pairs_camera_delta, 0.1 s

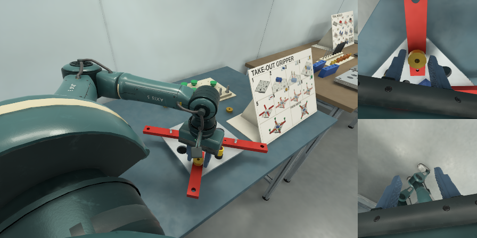R 485 419 56, 0 77 64, -5 64 -76, 60. L 58 122 527, 0 77 64, -89 -29 34, 41. Base. Head 50 40. Camera 524, 0 -77 -64

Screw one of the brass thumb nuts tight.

R: position x=+0 y=+0 z=+0 | L: position x=+0 y=+0 z=+0 rotation rx=+0.0 ry=-20.9 rz=-17.5 | base forward=+0 left=+0 turn_left=+0.0
